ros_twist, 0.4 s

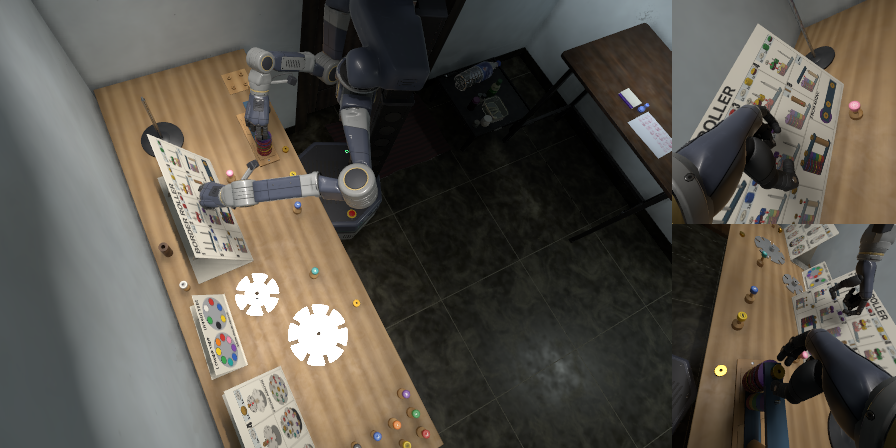R 348 141 148, 1 -1 -100, 11 99 -1, 32, tips 15 23 125, 24 70 125, 6 70 126, -9 41 66, -21 39 59. L 481 421 174, -1 -2 -100, -91 42 0, 28, tips 16 -17 107, 16 -77 108, 6 -43 74, -10 -40 66, -21 -39 59. Base. Camera 304 948 1393, -14 -34 -93, -99 6 13

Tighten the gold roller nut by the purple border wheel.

right_twist: {linear: {x: 0.001, y: 0.002, z: -0.026}, angular: {x: 0.01, y: -0.01, z: 1.60}}
right_gripper: {position: 0.031}
right_thumb: {thumb_x: 0.000, thumb_y: 0.000, thumb_z: 0.000}
right_index: {index_x: 0.000, index_y: 0.000, index_z: 0.000}
right_middle: {middle_x: 0.000, middle_y: 0.000, middle_z: 0.000}
right_ring: {ring_x: 0.000, ring_y: 0.000, ring_z: 0.000}
right_little: {little_x: 0.000, little_y: 0.000, little_z: 0.000}
left_twist: {linear: {x: 0.000, y: 0.001, z: 0.000}, angular: {x: 0.00, y: 0.00, z: 0.00}}
left_gripper: {position: 0.028}
left_thumb: {thumb_x: 0.000, thumb_y: 0.000, thumb_z: 0.000}
left_index: {index_x: 0.000, index_y: 0.000, index_z: 0.000}
left_middle: {middle_x: 0.000, middle_y: 0.000, middle_z: 0.000}
left_ring: {ring_x: 0.000, ring_y: 0.000, ring_z: 0.000}
left_little: {little_x: 0.000, little_y: 0.000, little_z: 0.000}
cmd_vel: {linear: {x: 0.000, y: 0.000}, angular: {z: 0.000}}
